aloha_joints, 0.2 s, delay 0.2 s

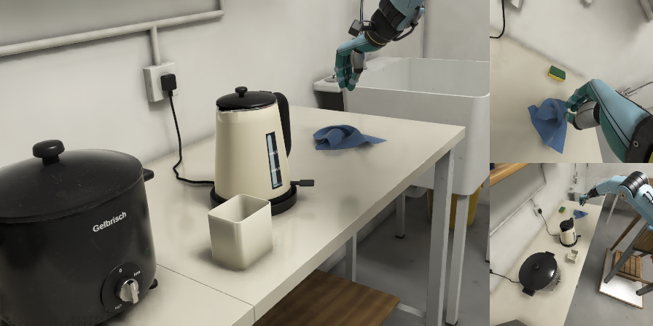R joints 112 61 -34 69 92 35 -83, -263 -757 986, -5 -17 -98, -30 -94 17, 6, tips 15 36 124, 21 58 125, 4 57 125, -12 58 122, -28 60 109. Torso joints 701. Camera 865 -147 1276, -71 -61 -36, -63 78 -7
[1.946, 1.072, -0.588, 1.205, 1.611, 0.603, -1.449, 0.07, 0.015, 0.036, 0.124, 0.021, 0.058, 0.125, 0.004, 0.057, 0.125, -0.012, 0.058, 0.122, -0.028, 0.060, 0.109, 0.701]

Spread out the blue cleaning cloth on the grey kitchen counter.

[1.965, 1.086, -0.577, 1.182, 1.601, 0.603, -1.444, 0.06, 0.015, 0.036, 0.124, 0.021, 0.058, 0.125, 0.004, 0.058, 0.125, -0.012, 0.058, 0.122, -0.028, 0.060, 0.109, 0.660]
